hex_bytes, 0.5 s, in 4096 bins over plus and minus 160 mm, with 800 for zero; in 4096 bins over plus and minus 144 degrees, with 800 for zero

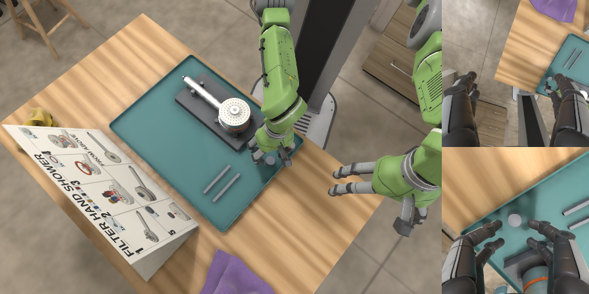R 126 848 334, 0 100 0, -95 0 -31, 41, tips 19 -29 146, 18 28 146, -18 28 146, -18 -28 146. L 280 593 144, 0 100 0, -93 0 37, 126, tips 18 74 147, 18 -74 147, -18 -74 147, -18 74 147. Base. Camera 887, -1 92 38, 100 1 0

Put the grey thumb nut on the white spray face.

7F48028DA8017FD819BC48008338018007C87FF8007C87FF8008387FF800800800800800800000800800800800800800800800800800800800800800800
